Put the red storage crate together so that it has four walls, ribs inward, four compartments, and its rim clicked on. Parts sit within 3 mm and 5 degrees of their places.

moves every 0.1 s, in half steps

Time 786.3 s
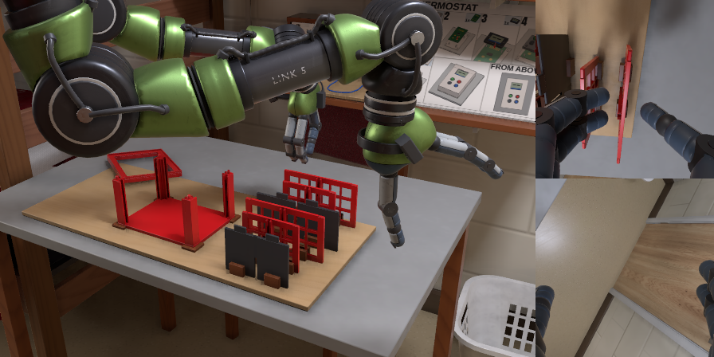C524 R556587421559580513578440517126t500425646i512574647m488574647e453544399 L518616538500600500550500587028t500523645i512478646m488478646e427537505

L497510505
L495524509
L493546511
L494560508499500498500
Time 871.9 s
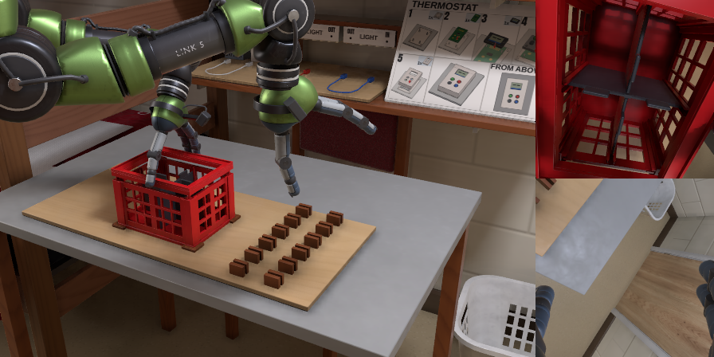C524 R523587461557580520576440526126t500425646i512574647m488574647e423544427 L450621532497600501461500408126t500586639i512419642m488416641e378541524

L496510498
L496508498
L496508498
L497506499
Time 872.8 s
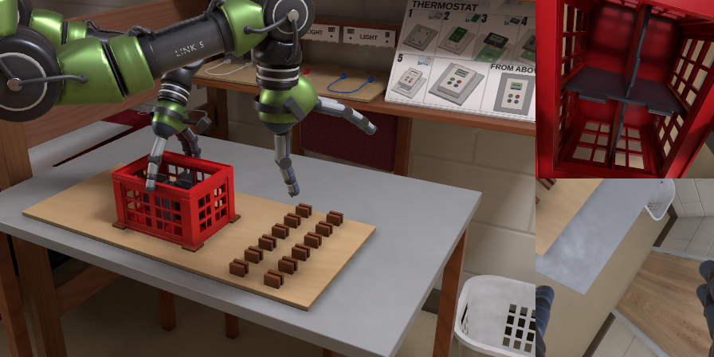C524 R523587461557580520576440526126t500425646i512574647m488574647e423544427 L450623532497600501461500408126t500586639i512419642m488416640e379540525

hold
L497502499
L496498501
L496494501
L496492501
L496490501
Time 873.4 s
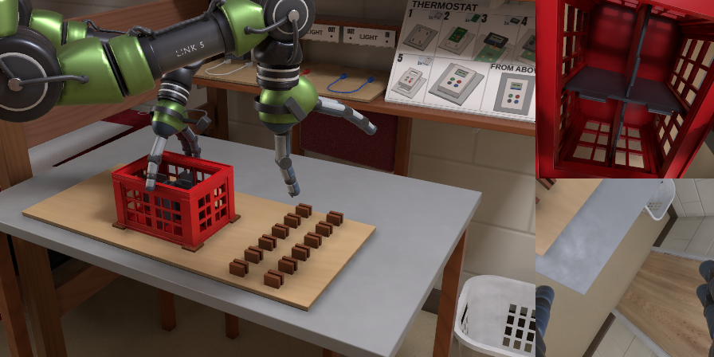C524 R523587461557580520576440526126t500425646i512574647m488574647e423544427 L450623532497600501461500408126t500586639i512419642m488416641e379540525

hold
hold
hold
hold
L497500499
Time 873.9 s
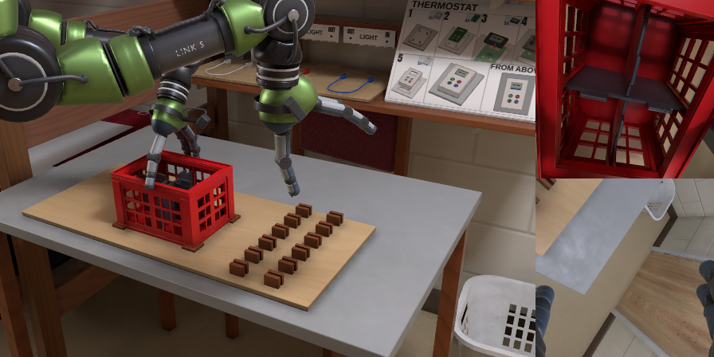C524 R523586461557580520576440526126t500425646i512574647m488574647e423544427 L450622532497600501461499408126t500585639i512420642m488417641e379541525

L497502499t500496502m500505503
L497502499t500499501i500501501m500502501
Lt500501499i500499499m500499499
Lt500502498i500498498m500498498
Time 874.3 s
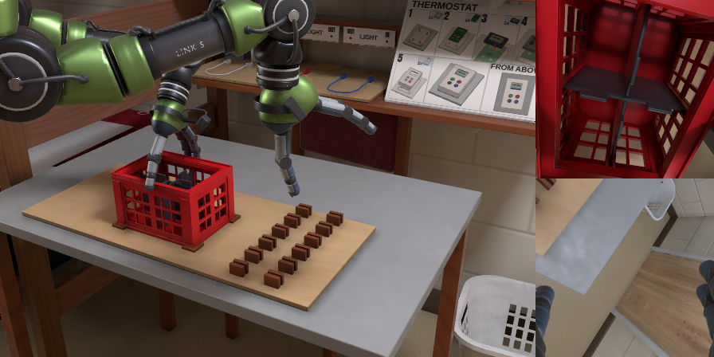C524 R523587461557580520576440526126t500425646i512574647m488574647e423544427 L450623532497600500461499408126t500586639i512419642m488416641e379540525

L496500498t500503497i500497497m500497497
Lt500505497i500496497m500496497
Lt500507495i500489493m500491494
Lt500506496
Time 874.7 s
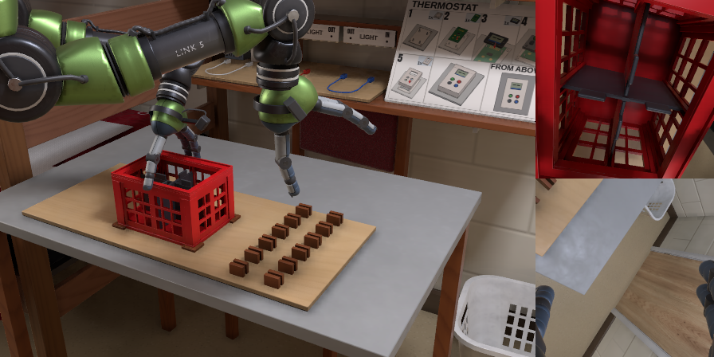C524 R523587461557580520576440526126t500425646i512574647m488574647e423544427 L450623532497600501461499408126t500591635i512414638m488412637e379541525

Lt500504497
hold
L498496501i500498499
L498486501
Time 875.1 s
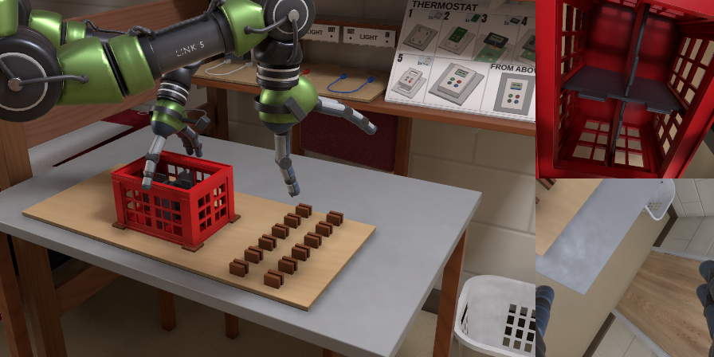C524 R523587461557580520576440526126t500425646i512574647m488574647e423544427 L450623532497600501461500408126t500595632i512407634m488406634e379541524

L497470499
L499444498
L499422498
L502412499
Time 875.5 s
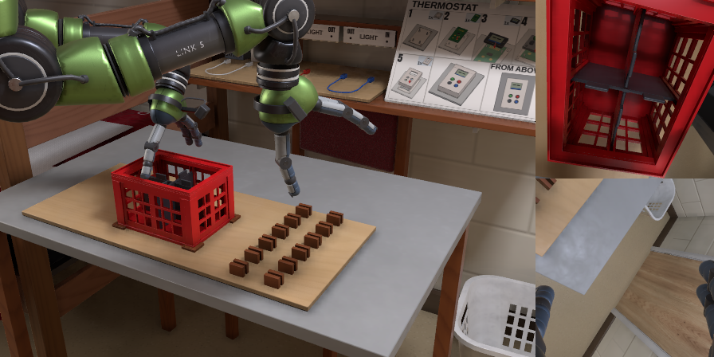C524 R523587461557580520576440526126t500425646i512574647m488574647e423544427 L450615532497600501461500408126t500595632i512406634m488406634e376542524

L502432499
hold
hold
hold
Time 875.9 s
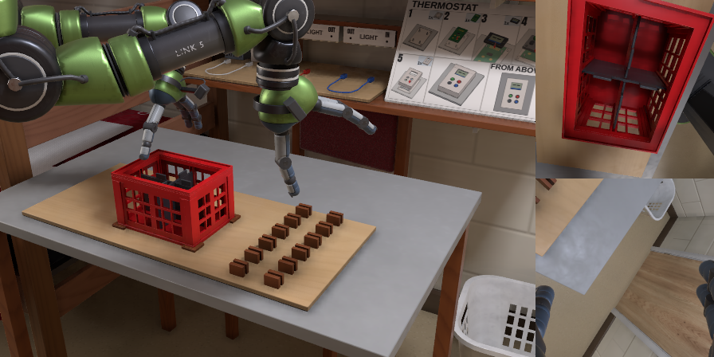C524 R523587461557580520576440526126t500425646i512574647m488574647e423544427 L450607532497600501461500408126t500595632i512406634m488406634e376542524

hold
L497498499
hold
hold
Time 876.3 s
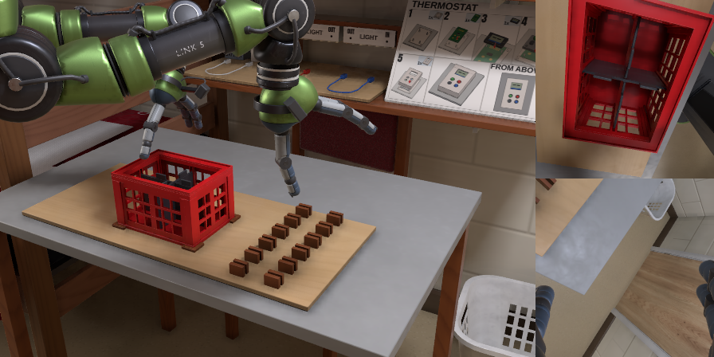C524 R523587461557580520576440526126t500425646i512574647m488574647e423544427 L450607532497600501461500408126t500595632i512406634m488406634e376542524

hold
hold
hold
hold
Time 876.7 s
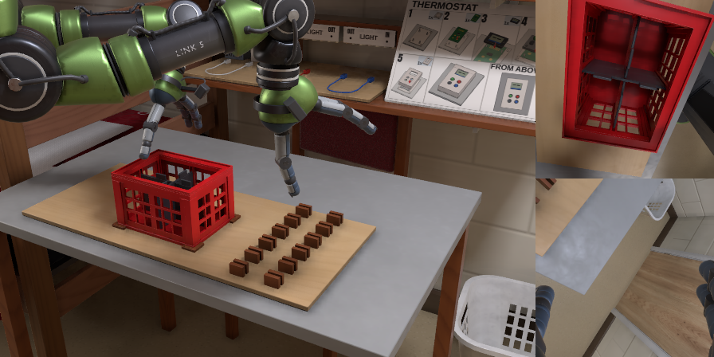C524 R523587461557580520576440526126t500425646i512574647m488574647e423544427 L450607532497600501461500408126t500595632i512406634m488406634e376542524

done
